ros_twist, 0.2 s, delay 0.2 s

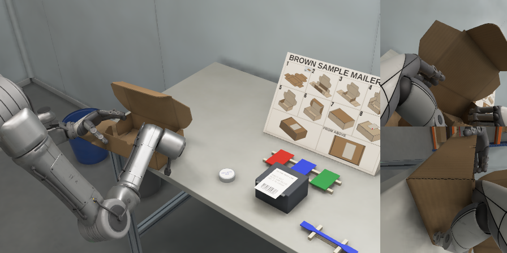R 634 -149 830, 73 12 -67, -15 99 2, 10, tips 17 39 133, 24 65 133, 6 66 134, -11 66 131. L 543 66 877, 27 -95 -14, -92 -21 -32, 102, tips 9 8 134, 25 -110 136, 7 -110 135, -8 -111 131. Base. Camera -249 -1177 1846, 56 60 -57, 69 -72 -8

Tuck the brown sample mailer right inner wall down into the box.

right_twist: {linear: {x: 0.000, y: 0.002, z: 0.018}, angular: {x: 0.00, y: 0.00, z: 0.00}}
right_gripper: {position: 0.000}
right_thumb: {thumb_x: 0.004, thumb_y: 0.013, thumb_z: -0.002}
right_index: {index_x: -0.003, index_y: -0.010, index_z: -0.004}
right_middle: {middle_x: 0.000, middle_y: 0.000, middle_z: 0.000}
right_ring: {ring_x: 0.000, ring_y: 0.000, ring_z: 0.000}
left_twist: {linear: {x: 0.000, y: 0.000, z: 0.000}, angular: {x: 0.00, y: 0.00, z: 0.00}}
left_gripper: {position: 0.102}
left_thumb: {thumb_x: 0.000, thumb_y: 0.000, thumb_z: 0.000}
left_index: {index_x: 0.000, index_y: 0.000, index_z: 0.000}
left_middle: {middle_x: 0.000, middle_y: 0.000, middle_z: 0.000}
left_ring: {ring_x: -0.006, ring_y: 0.006, ring_z: 0.001}
cmd_vel: {linear: {x: 0.000, y: 0.000}, angular: {z: 0.00}}
